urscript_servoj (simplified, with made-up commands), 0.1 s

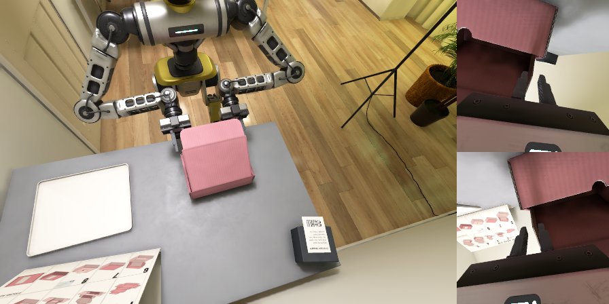R joints 30 40 -84 132 -39 -90 87, 395 -112 125, 96 -2 -29, 3 100 3, 22. L joints 46 42 -99 133 -33 -94 97, 400 121 125, 95 0 -30, -1 100 -3, 22. Torso joints 394. Base. Camera 799 -104 801, -44 20 -87, 31 95 6
right: servoj([0.5239, 0.6902, -1.4624, 2.3122, -0.6777, -1.5723, 1.5123])
right: rq_move(203)
left: servoj([0.7983, 0.7341, -1.7243, 2.3196, -0.5716, -1.6438, 1.6966])
left: rq_move(204)
set_torso([0.394])
set_base([0.000, 0.000, 0.0000])

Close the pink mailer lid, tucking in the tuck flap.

right: servoj([0.5369, 0.6970, -1.4237, 2.4088, -0.5587, -1.6428, 1.4377])
left: servoj([0.8334, 0.7511, -1.6992, 2.4184, -0.4504, -1.6986, 1.6455])
set_base([0.000, 0.000, -0.0003])
